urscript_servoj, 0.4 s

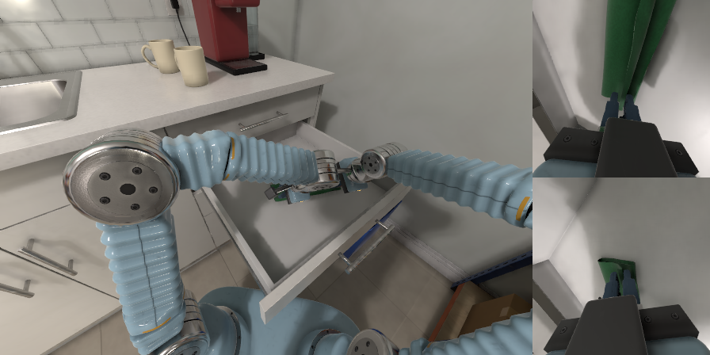R joints 25 7 41 116 -30 34 97, 518 -149 652, 49 22 -85, -77 -34 -53, 11. L joints -41 23 8 109 -52 73 8, 443 24 653, 42 34 -84, -78 -35 -53, 14. Torso joints 184. Camera 53 13 1092, 71 12 -69, 17 -99 0
servoj([0.4415, 0.1217, 0.7200, 2.0300, -0.5295, 0.6017, 1.6954]) # right
rq_move(226) # right
servoj([-0.7125, 0.3988, 0.1407, 1.9081, -0.9103, 1.2731, 0.1386]) # left
rq_move(217) # left
set_torso([0.184])

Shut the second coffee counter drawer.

servoj([0.4364, 0.1148, 0.7306, 1.9883, -0.4929, 0.7097, 1.6672]) # right
rq_move(186) # right
servoj([-0.7041, 0.3868, 0.1576, 1.8755, -0.8444, 1.3047, 0.0847]) # left
rq_move(185) # left
